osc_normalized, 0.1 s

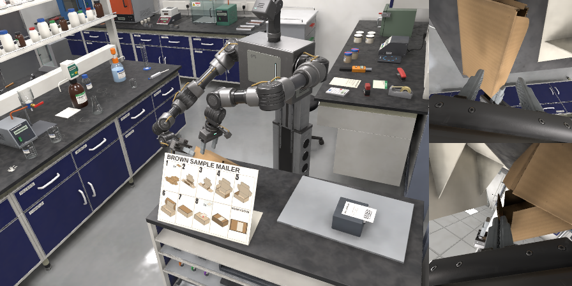R 579 -74 1018, -3 100 0, -78 -3 -63, 2. L 555 16 1073, 10 -26 -96, 100 3 9, 62. Base. Camera 1415 1117 1995, -53 -65 -54, -73 68 -9

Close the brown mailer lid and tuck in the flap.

[0.012, 0.000, 0.002, 0.002, -0.081, -0.001, 0.94, -0.003, 0.000, -0.021, 0.000, 0.000, 0.000, -0.20, 0.000, 0.000, 0.000]
